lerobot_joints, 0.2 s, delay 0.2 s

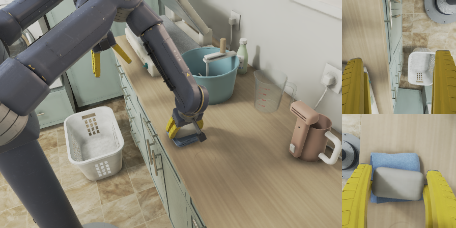R joints 112 -21 146 110 75 76 -6, 557 -202 35, 12 44 -89, 98 -18 4, 87. L joints 104 35 -97 134 122 -101 36, 432 119 190, 15 -1 -99, -99 7 -15, 108. Camera 161 -880 740, 36 69 -63, 86 -51 -7
{"right_j1.pos": 112.3, "right_j2.pos": -20.7, "right_j3.pos": 145.7, "right_j4.pos": 110.4, "right_j5.pos": 75.1, "right_j6.pos": 75.8, "right_j7.pos": -5.8, "right_grip.pos": 79, "left_j1.pos": 103.9, "left_j2.pos": 34.8, "left_j3.pos": -96.8, "left_j4.pos": 134.2, "left_j5.pos": 121.5, "left_j6.pos": -100.8, "left_j7.pos": 36.1, "left_grip.pos": 98}

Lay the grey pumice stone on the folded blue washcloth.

{"right_j1.pos": 112.2, "right_j2.pos": -20.7, "right_j3.pos": 145.7, "right_j4.pos": 110.4, "right_j5.pos": 75.2, "right_j6.pos": 75.8, "right_j7.pos": -5.8, "right_grip.pos": 96, "left_j1.pos": 103.9, "left_j2.pos": 34.8, "left_j3.pos": -96.8, "left_j4.pos": 134.2, "left_j5.pos": 121.5, "left_j6.pos": -100.8, "left_j7.pos": 36.1, "left_grip.pos": 98}
